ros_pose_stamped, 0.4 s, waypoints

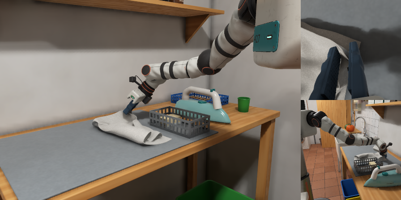R 477 -584 51, 64 -9 -76, -24 -97 -9, 20. Camera 293 469 317, 8 -98 -20, -100 -8 -1
pose: {position: {x: 0.4767, y: -0.5839, z: 0.0508}, orientation: {x: 0.929, y: -0.129, z: 0.346, w: 0.002}}
gripper: {position: 0.0197}

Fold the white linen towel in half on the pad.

pose: {position: {x: 0.4722, y: -0.5897, z: 0.0802}, orientation: {x: 0.929, y: -0.130, z: 0.346, w: 0.003}}
